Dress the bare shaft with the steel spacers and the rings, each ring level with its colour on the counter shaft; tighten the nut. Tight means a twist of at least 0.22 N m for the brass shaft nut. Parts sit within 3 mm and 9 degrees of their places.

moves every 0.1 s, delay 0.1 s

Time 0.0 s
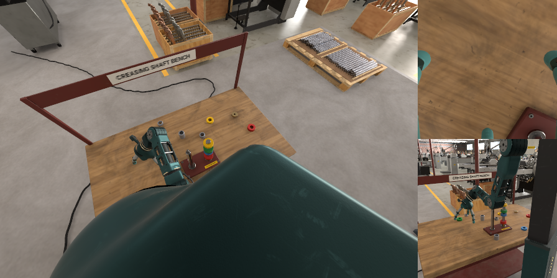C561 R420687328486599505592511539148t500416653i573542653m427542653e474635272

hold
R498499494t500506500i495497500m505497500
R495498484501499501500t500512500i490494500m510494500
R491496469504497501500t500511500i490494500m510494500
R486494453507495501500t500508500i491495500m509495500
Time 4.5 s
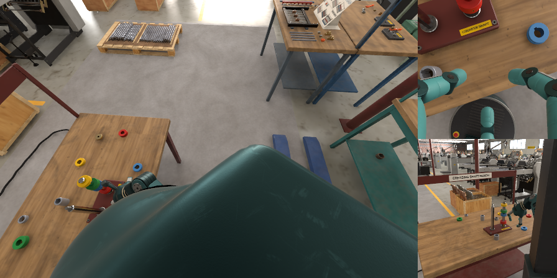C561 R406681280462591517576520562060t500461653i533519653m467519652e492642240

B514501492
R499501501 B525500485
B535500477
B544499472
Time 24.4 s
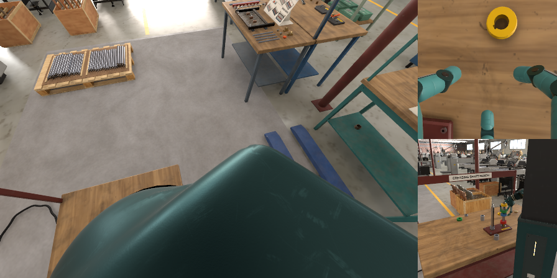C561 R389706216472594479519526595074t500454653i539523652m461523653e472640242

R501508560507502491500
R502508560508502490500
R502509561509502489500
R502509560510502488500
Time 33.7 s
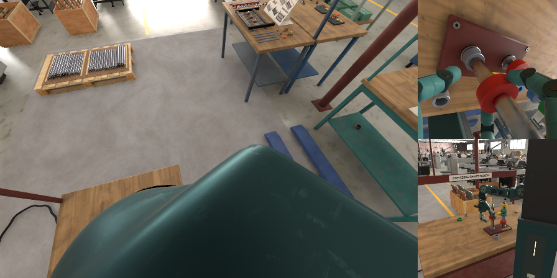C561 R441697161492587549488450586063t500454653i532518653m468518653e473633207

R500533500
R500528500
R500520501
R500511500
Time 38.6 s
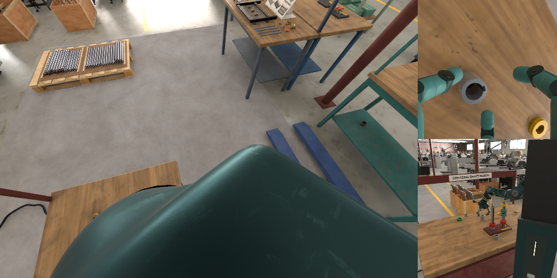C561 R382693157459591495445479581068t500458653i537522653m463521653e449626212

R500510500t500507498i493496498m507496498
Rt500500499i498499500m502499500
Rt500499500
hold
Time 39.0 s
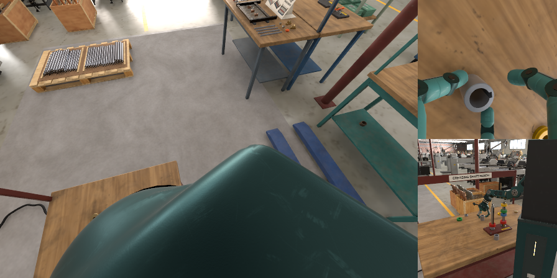C561 R382696156459591494443479580058t500463652i533519652m467519652e448625212

Rt500510500m508496500
Rt500511500m508496500
Rm508496500
Rt500505500m506496500
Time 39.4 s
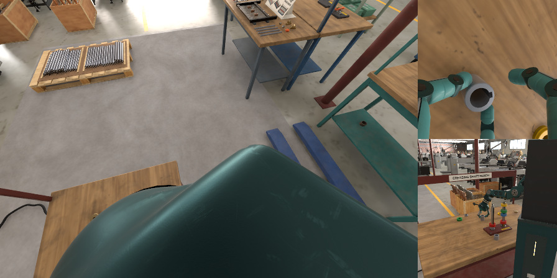C561 R382696156459591494443480580049t500471653i534519653m473515653e448625212

Rt500506500m507496500
Rt500507499m508495499
Rt500508499m510494498
Rt500509497m511493496
Rt500509496m513493495
Rt500510495
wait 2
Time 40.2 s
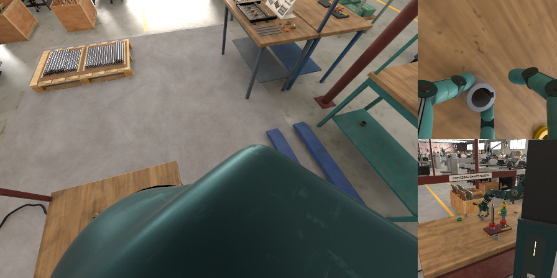C561 R382696157459591495443479580047t500472653i534519653m475514654e448625212

hold
R500494500500499500500
R498488502501496499500
R491485512504487498500
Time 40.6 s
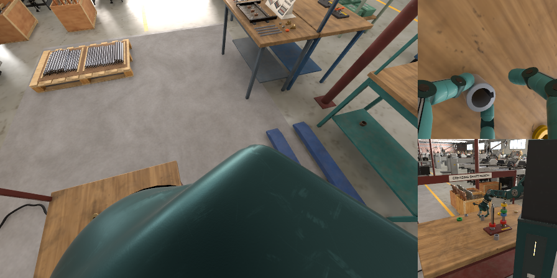C561 R382696157459591495443479579047t500472652i534519653m475514654e448625212

R484486524506478497500
R477487535508472499500
R474487540509470501500
R478489534508475502500
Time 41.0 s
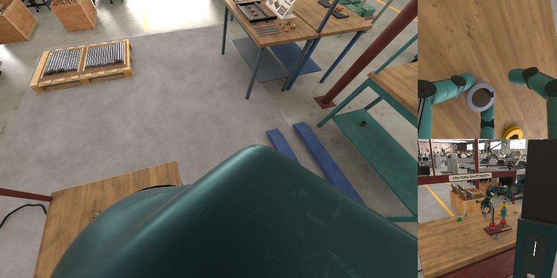C561 R376690166463593491422475558047t500472652i534519653m475514654e440621214

R486492523506483501500
R494495512504492501500
hold
R501499500500500500500
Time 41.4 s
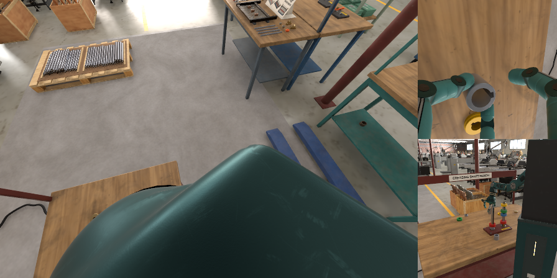C561 R370687176464593488411470533047t500472652i534519653m475514654e434616216

R500499500500500500500
hold
R499499502501499500500
R496497508502495501500
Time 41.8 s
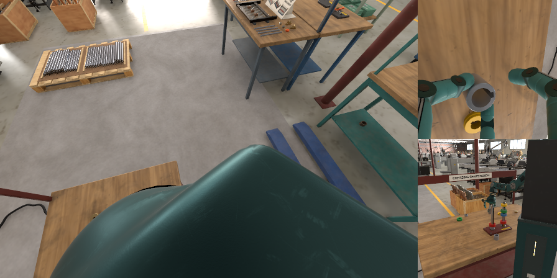C561 R370687176464593489411469533047t500472652i534519653m475514654e434616216

R490494517504488502500
R483489531507479503500
R478486542510471504500
R476484550513466504500
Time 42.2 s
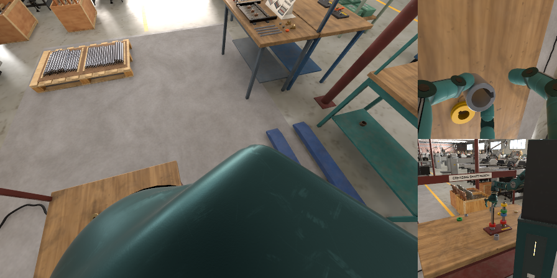C561 R365684184463592487407465514047t500472652i534519653m475514654e430614218

R476482553515464504500
R478479554516463504500
R482477555516463502500
R485475555516463499500
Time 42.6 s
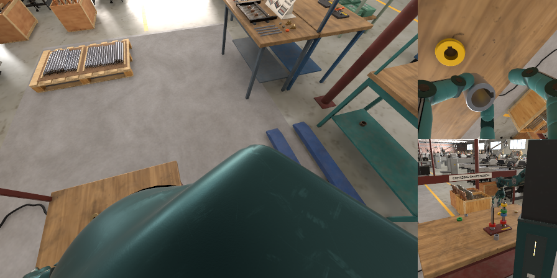C561 R355677206465593486417462459047t500472652i534519653m475514654e424609224

R489475555516464497500
R493473553515465494500
R497471553514466490500
R501469552512467487500
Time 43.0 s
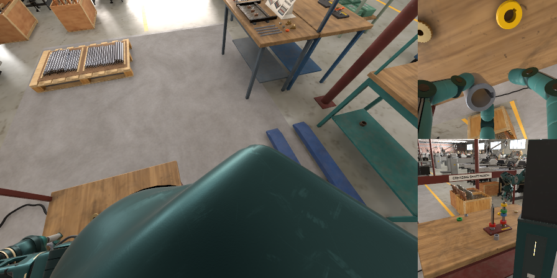C561 R350667229476597489450479416047t500472652i534519653m475514654e421606231

R505468552510468484500
R509466552507469481500
R512464552505469479500
R514464551502469479500
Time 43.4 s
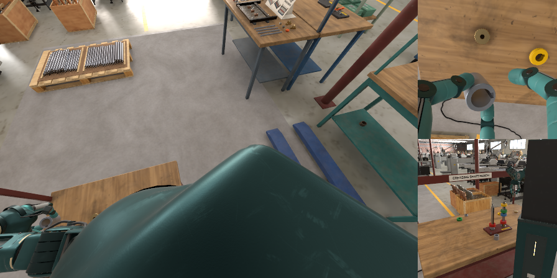C561 R353653252503600497493497400047t500472652i534519653m475514654e416600239

R515465550499469479500
R515468546495470482500
R513472540493473485500
R510479529494479490500
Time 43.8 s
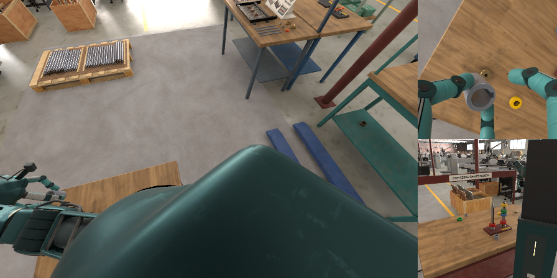C561 R359639273532595503537491408047t500472652i534519653m475514654e412593249

R507486519496486495500
R504493508498493498500
R501497502
hold
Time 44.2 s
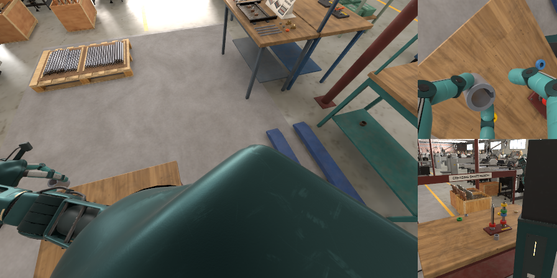C561 R363632282540591505555480419047t500472652i534519653m475514654e412592254

hold
R500499500500500500500 B499500501
B494500506
B485500515
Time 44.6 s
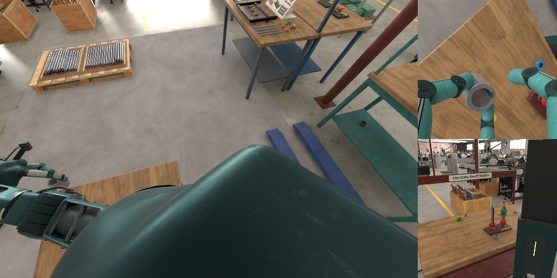C561 R363632282541591505555480419047t500472652i534519653m475514654e412592255

B473500523
R503497495 B463499529
R504496495 B454499536
B446499545
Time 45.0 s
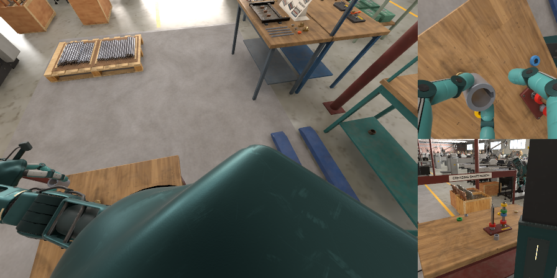C561 R363633282541591505555479419047t500472652i534519653m475514654e414591254

R502498499 B440499552
B437498559
B434498564
R501498499 B433497566
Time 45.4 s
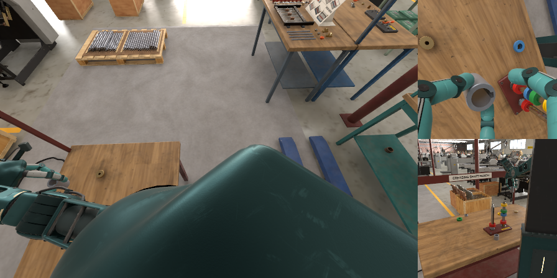C561 R362632282541591505555480419047t500472652i534519653m475514654e413591254

B434497566
B438498562
B443498557
B450498553
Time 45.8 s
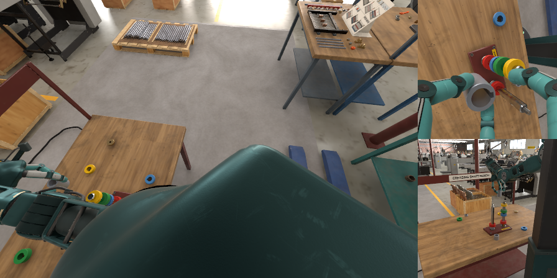C561 R362632282541591505555480419047t500472652i534519653m475514654e414591252

B458499545
B468499533
R499501503 B478500523
B489500512
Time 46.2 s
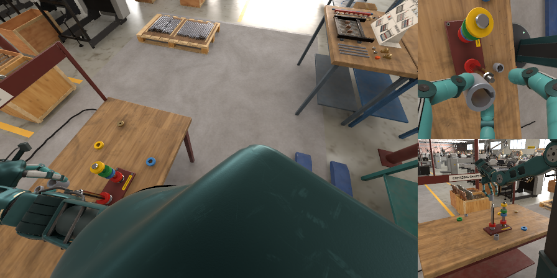C561 R362632282540591505555480419047t500472652i534519653m475514654e411591255

R499501505
hold
hold
hold
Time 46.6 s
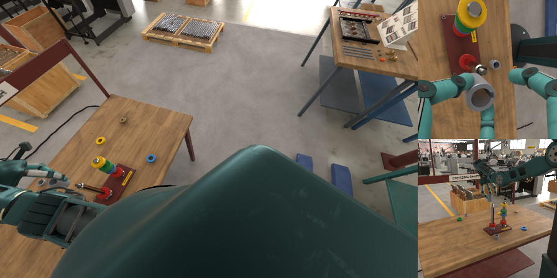C561 R363632282540591505555480419047t500472652i534519653m475514654e412592254

hold
hold
hold
hold
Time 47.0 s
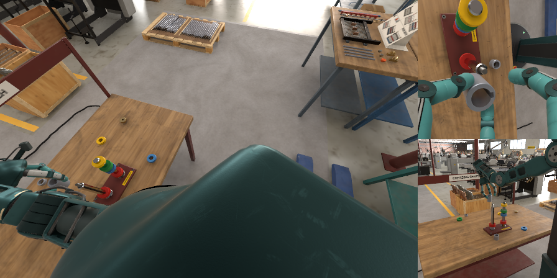C561 R362632283541591505555480419047t500472652i534519653m475514654e412592255

hold
hold
hold
hold
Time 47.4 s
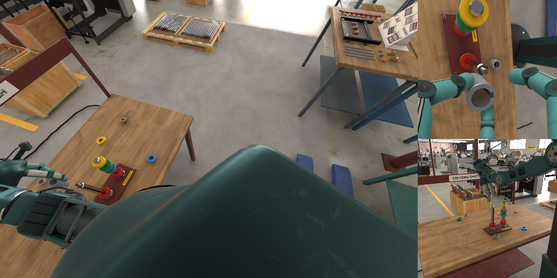C561 R363632282541591505555480419047t500472652i534519653m475514654e413592254

hold
hold
R504499501
R509500501499500501500
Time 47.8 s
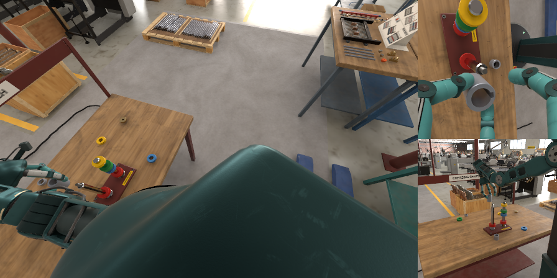C561 R362632282541591505555480419047t500472652i534519653m475514654e412592255

R516502502
R520503502498500501500
R516509502498500501500
R509515501
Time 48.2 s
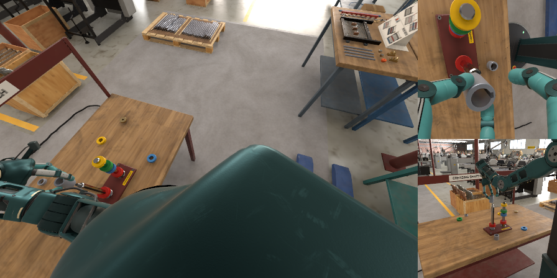C561 R368633283539592503556479420047t500472652i534519653m475514654e417599256

R504517500499500500500
R501516500
R500513500
R500510500
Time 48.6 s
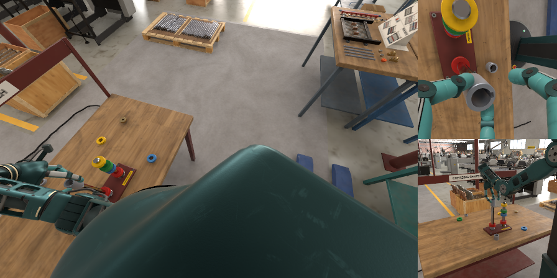C561 R371641283539592502556478420047t500472652i534519653m475514654e420605256

R500508500
R500508500500500501500
R501507500500500504500
R502506500499500508500
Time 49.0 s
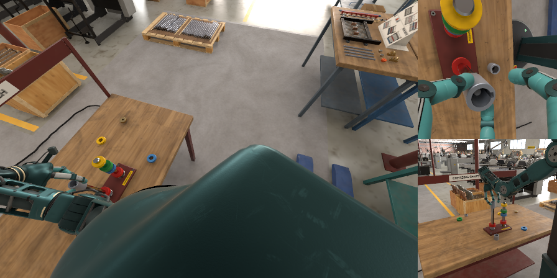C561 R371645283538592502556478420047t500472652i534519653m475514654e421606256

R503507500498500513500
R504509500498501518500
R505512501498501523500
R505514501497501527500
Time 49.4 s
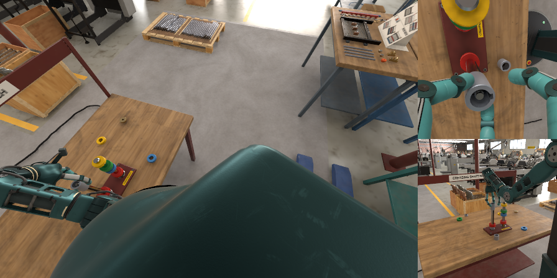C561 R371648283521598500559487420047t500472652i534519653m475514654e429616256

R505517500496501531500
R505519500496501532500
R505518500497500530500
R504517500497500527500
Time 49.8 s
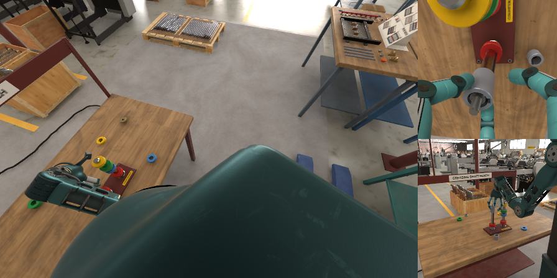C561 R372656284477597495558509419047t500472652i534519653m475514654e451632254

R503518500498500519500
R502522499499501510500
R501529499500500504500
R501535500500500501500
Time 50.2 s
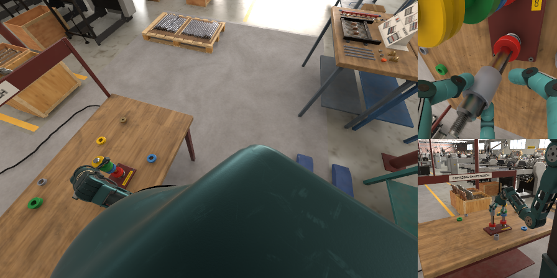C561 R372664283450586492553523418047t500472652i534519653m475514654e468639250

R501535500
R501531500
R501523499
R501515500
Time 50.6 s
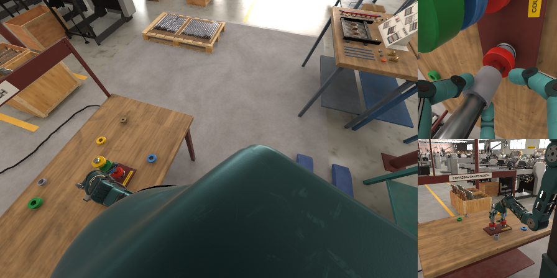C561 R372678283449586492553523418047t500472652i534519653m475514654e472640249

R501507500
hold
hold
R502499500t500501500m502499499
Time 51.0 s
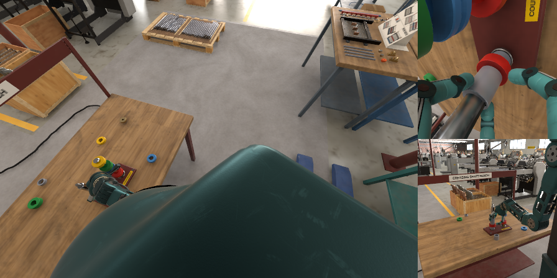C561 R372682283449586492553523418047t500472652i534519653m475514654e472640249

R505497500t500501500m501500500
R511492501501500499500t500500499m499500500
R517490501502501497500t500500499i501501500
R526491497505506495500t500498500i502501500m499501500
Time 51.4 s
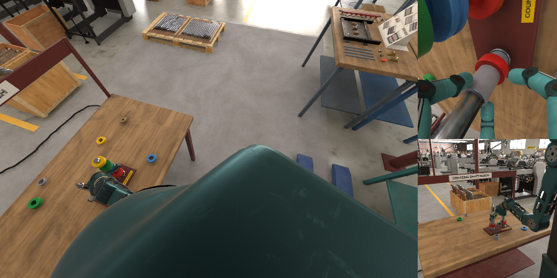C561 R374680284450586493553523418048t500471653i534519653m474515654e473640248

R534494495506510493500t500492500i506503500m492505499
R538496501505515492500t500487500i510506500m488507499
R539499510504518492500t500486500i511506500m488507499
R535504523503521491500t500491500i506504500
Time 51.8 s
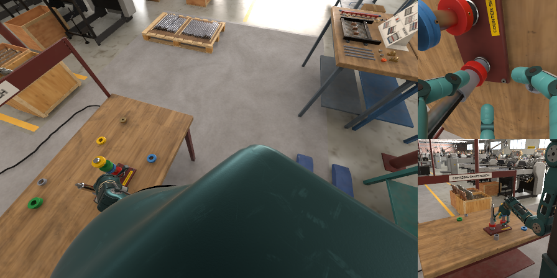C561 R388677284458591505543525413062t500463652i539523653m468518653e481642245

R530508536502522490500i501501500
R524512546502521490500i498499500
R519515552503519490500i497498500
R517518554504517491500i496498500
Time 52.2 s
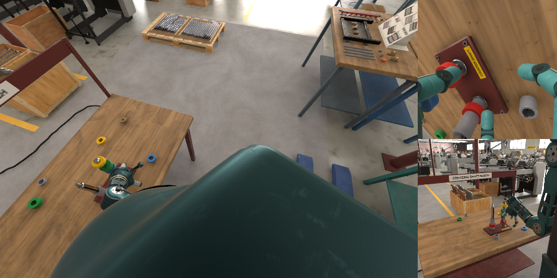C561 R402680298474595519518525405078t500455652i544526653m461523653e480642246

R516519555505515492500i496498500
R515520554505513493500
R514522552506511493500
R513521544507509494500
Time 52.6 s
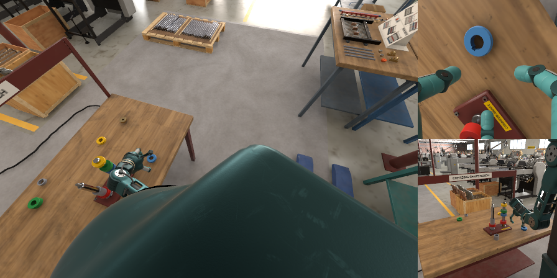C561 R409688321491595529499529404075t500454652i540523653m460523653e471639253

R510518534508507495500
R507513521507505496500
R503508510505503497500
R501503503503502498500
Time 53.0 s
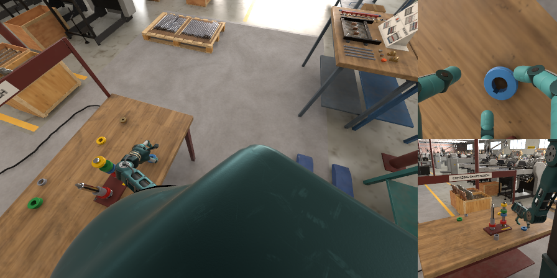C561 R414696336502592538492538408075t500454652i540523653m460523653e464636260

hold
hold
hold
R500505501500502500500
